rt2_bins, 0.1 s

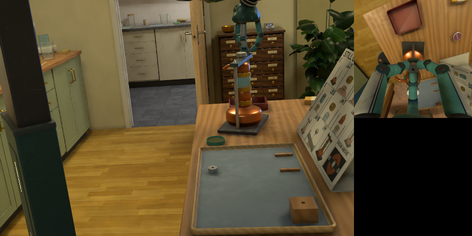R 650 -53 262, 0 0 -100, 11 -99 0, 19, tips 0 -17 152, 16 9 153, -16 9 153. Base. Camera -284 -1184 484, 46 83 -30, 86 -50 -9

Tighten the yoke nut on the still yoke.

0 128 128 128 128 128 104 246 128 128 128 128 128 128 128 128 128 128 128 128
